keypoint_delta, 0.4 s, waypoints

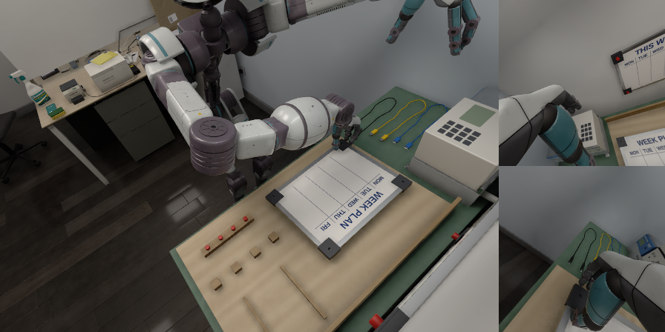R 237 828 771, -10 99 -8, 78 13 61, 53, tips 21 21 153, 30 95 155, 5 95 155. L 357 371 640, 0 100 0, -78 0 62, 119, tips 22 14 152, 30 -130 154, 6 -130 154. Base. Camera 891, -13 76 64, 98 18 0

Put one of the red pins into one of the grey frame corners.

R500482500504501503497499497t500500500i500500500m500500500 B500500500
